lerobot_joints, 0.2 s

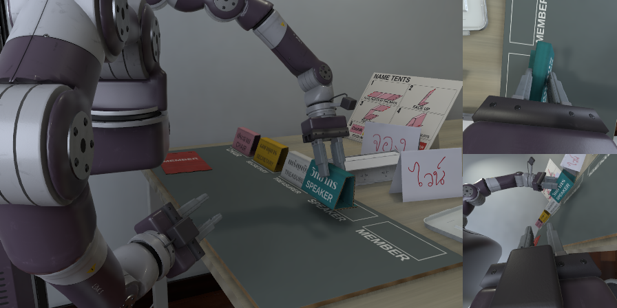R joints 111 81 35 105 -144 -62 30, 188 -178 122, 78 61 12, 44 -42 -79, 30. L joints -15 47 40 49 -142 -45 -104, 530 -39 113, -2 -44 -90, -100 3 0, 32. Torso joints 727. Base. Camera -1 -793 400, 34 90 -27, 93 -36 0
{"right_j1.pos": 110.7, "right_j2.pos": 81.0, "right_j3.pos": 35.2, "right_j4.pos": 104.6, "right_j5.pos": -144.4, "right_j6.pos": -62.1, "right_j7.pos": 30.3, "right_grip.pos": 32, "left_j1.pos": -15.2, "left_j2.pos": 47.0, "left_j3.pos": 39.9, "left_j4.pos": 48.7, "left_j5.pos": -142.2, "left_j6.pos": -44.6, "left_j7.pos": -103.8, "left_grip.pos": 34, "t1.pos": 727.1, "forward.pos": 0.0, "left.pos": 0.0, "turn_left.pos": 0.0}

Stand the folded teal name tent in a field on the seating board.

{"right_j1.pos": 110.6, "right_j2.pos": 81.0, "right_j3.pos": 35.2, "right_j4.pos": 104.6, "right_j5.pos": -144.4, "right_j6.pos": -62.2, "right_j7.pos": 30.4, "right_grip.pos": 32, "left_j1.pos": -13.1, "left_j2.pos": 56.3, "left_j3.pos": 32.6, "left_j4.pos": 41.6, "left_j5.pos": -145.0, "left_j6.pos": -48.2, "left_j7.pos": -99.4, "left_grip.pos": 32, "t1.pos": 727.1, "forward.pos": 0.1, "left.pos": -0.1, "turn_left.pos": 0.0}
